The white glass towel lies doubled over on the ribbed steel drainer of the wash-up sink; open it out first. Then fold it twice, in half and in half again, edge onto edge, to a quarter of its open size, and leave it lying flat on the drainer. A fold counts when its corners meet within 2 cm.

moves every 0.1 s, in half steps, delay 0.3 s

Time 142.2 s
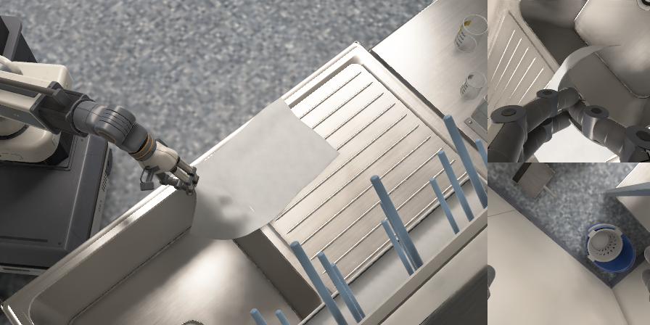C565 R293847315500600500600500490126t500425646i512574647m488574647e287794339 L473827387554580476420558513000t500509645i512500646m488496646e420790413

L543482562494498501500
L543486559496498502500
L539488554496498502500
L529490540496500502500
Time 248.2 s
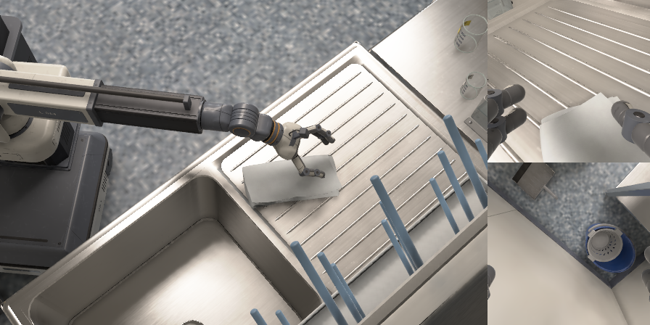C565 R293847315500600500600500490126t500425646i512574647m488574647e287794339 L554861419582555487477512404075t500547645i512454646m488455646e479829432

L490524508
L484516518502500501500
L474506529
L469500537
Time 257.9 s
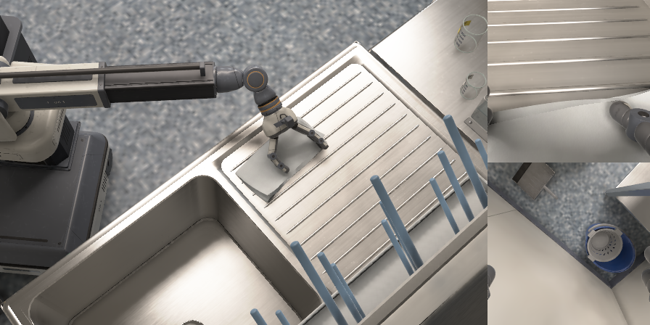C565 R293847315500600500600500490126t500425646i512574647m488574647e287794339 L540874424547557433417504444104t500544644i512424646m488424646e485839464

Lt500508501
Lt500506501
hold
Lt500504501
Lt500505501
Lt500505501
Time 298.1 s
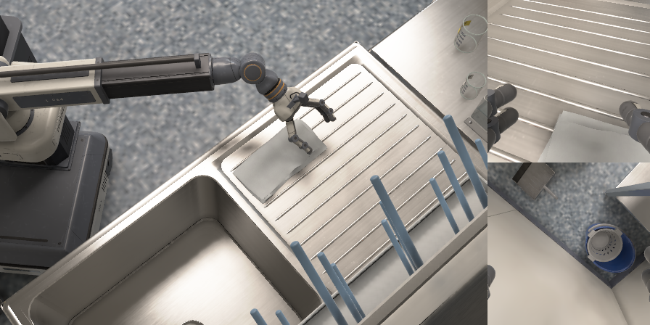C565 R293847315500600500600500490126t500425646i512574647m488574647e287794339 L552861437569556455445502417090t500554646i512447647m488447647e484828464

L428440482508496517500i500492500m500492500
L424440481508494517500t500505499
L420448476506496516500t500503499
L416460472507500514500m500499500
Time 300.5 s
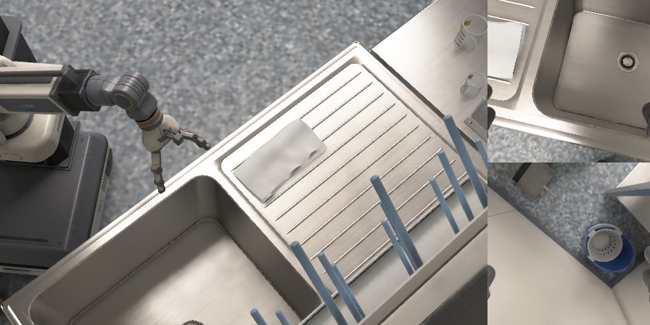C565 R293847315500600500600500490126t500425646i512574647m488574647e287794339 L466839404538586467435500424126t500575646i512426647m488426647e422798432

hold
hold
hold
hold
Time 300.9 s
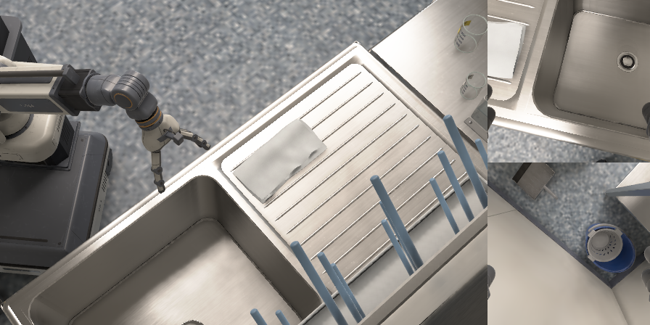C565 R293847315500600500600500490126t500425646i512574647m488574647e287794339 L466839404538586467435499424126t500575646i512426647m488426647e422797432

hold
hold
hold
hold
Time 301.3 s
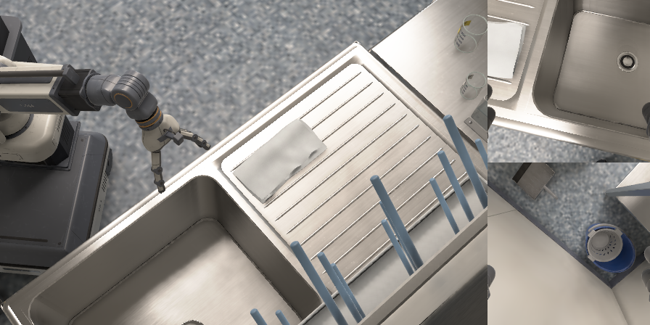C565 R293847315500600500600500490126t500425646i512574647m488574647e287794339 L467839404538586467435499424126t500575646i512426647m488426647e422797432

done
